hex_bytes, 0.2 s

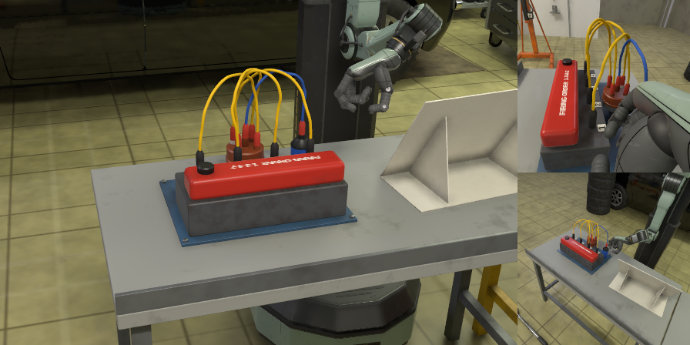R 252 634 1535, -8 88 -48, -99 0 17, 14, tips 22 33 129, 23 80 130, 8 52 89, -13 48 79. Base. Camera 843, 1 46 89, 100 -2 0

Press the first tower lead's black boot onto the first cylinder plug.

done
